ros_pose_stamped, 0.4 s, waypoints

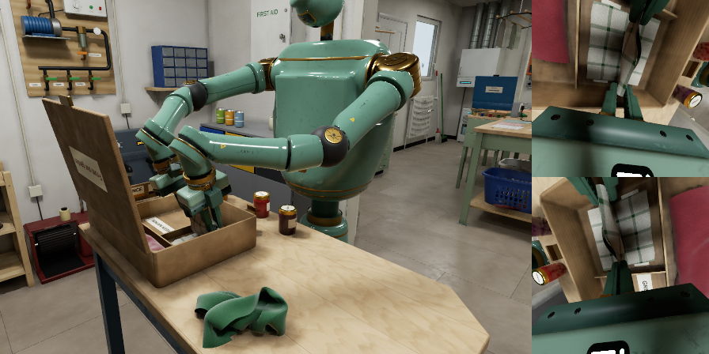R 514 -48 88, -26 21 -94, 96 0 -27, 2. L 514 60 89, -28 -10 -96, -96 0 28, 13. Base. Camera 927 683 438, -65 -70 -30, -73 68 1
right_pose: {position: {x: 0.5137, y: -0.0482, z: 0.0879}, orientation: {x: -0.706, y: -0.688, z: 0.023, w: 0.169}}
right_gripper: {position: 0.0023}
left_pose: {position: {x: 0.5143, y: 0.0604, z: 0.0890}, orientation: {x: 0.704, y: -0.694, z: -0.065, w: 0.135}}
left_gripper: {position: 0.0131}
base: {forward: 0.0000, left: 0.0000, turn_left: 0.000}

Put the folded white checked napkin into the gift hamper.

right_pose: {position: {x: 0.5258, y: -0.0484, z: 0.0674}, orientation: {x: -0.705, y: -0.685, z: 0.037, w: 0.180}}
right_gripper: {position: 0.0002}
left_pose: {position: {x: 0.5260, y: 0.0605, z: 0.0687}, orientation: {x: 0.703, y: -0.692, z: -0.075, w: 0.146}}
left_gripper: {position: 0.0062}
base: {forward: 0.0002, left: -0.0003, turn_left: 0.000}
